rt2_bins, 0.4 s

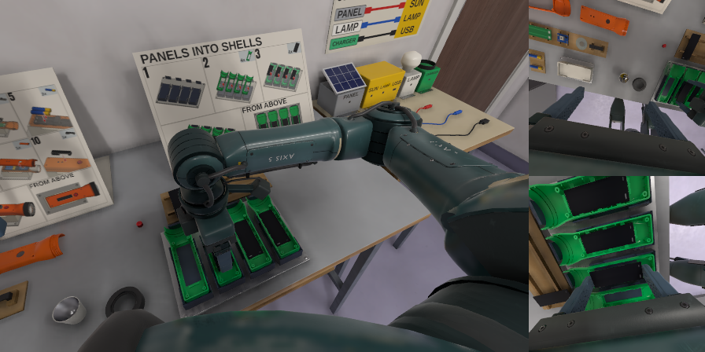R 357 -64 51, 0 1 -100, -100 0 0, 85. L 367 216 244, 0 0 -100, 0 -100 0, 110. Base. Head -26 46. Camera 102 -36 476, 63 -31 -72, -44 -90 0

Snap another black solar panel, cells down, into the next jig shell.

0 129 128 118 128 128 128 78 128 128 128 128 128 128 0 128 128 128 128 128
